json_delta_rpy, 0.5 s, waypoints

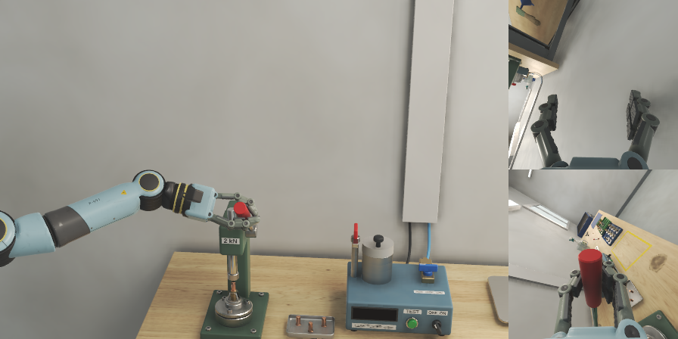R 593 -740 345, 71 -66 -24, -53 -29 -80, 4. L 288 171 160, 81 -21 -54, 11 97 -21, 104. Camera -386 -1980 1084, 57 73 -37, 78 -62 -1

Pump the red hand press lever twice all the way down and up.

{"right": {"position": {"x": -28.3, "y": -21.0, "z": -83.0}, "rotation": {"roll": 19.7, "pitch": -18.2, "yaw": -3.1}, "grip": 0.00}, "left": {"position": {"x": -0.6, "y": 1.3, "z": 0.4}, "rotation": {"roll": 0.0, "pitch": -0.1, "yaw": 0.1}}}
